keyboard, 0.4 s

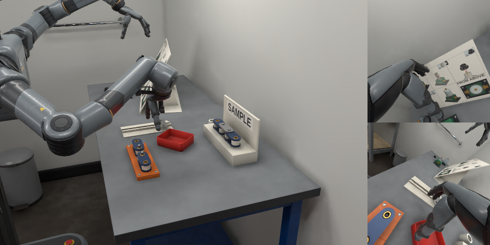R -117 472 1098, -1 100 1, -31 -2 95, 96, tips 17 -10 123, 29 103 124, 6 104 125, -13 40 67. L -229 238 1562, 1 100 0, -94 1 -34, 96, tips 17 13 122, 29 -106 123, 6 -107 125, -18 -107 121. Base. Camera 560, -1 40 92, 100 2 0

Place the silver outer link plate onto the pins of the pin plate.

R> d10 f1 w93 i1 x1
